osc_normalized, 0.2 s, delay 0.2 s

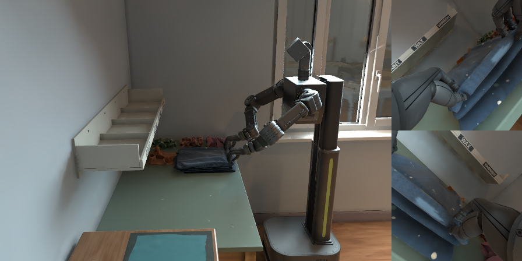R 479 -112 59, 43 0 -90, 90 1 43, 4, tips 13 28 105, 19 45 106, 8 44 106, -12 41 102, -23 40 92. L 474 78 59, 43 -9 -90, -88 20 -44, 0, tips 19 -31 105, 19 -46 107, 6 -42 105, -10 -37 101, -23 -40 92. Base. Camera 672 1969 867, 0 -95 -31, -100 1 -2

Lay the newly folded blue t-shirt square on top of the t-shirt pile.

[-0.015, 0.000, 0.003, 0.000, 0.000, 0.000, 1.00, 0.000, 0.000, 0.000, 0.000, 0.000, 0.000, 0.000, 0.000, 0.000, 0.000, 0.000, 0.000, 0.000, 0.000, 0.000, -0.015, 0.000, 0.001, 0.000, 0.000, 0.000, 1.00, 0.000, 0.000, 0.000, 0.000, 0.000, 0.000, 0.000, 0.000, 0.000, 0.000, 0.000, 0.000, 0.000, 0.000, 0.000, 0.000, 0.000, 0.000]
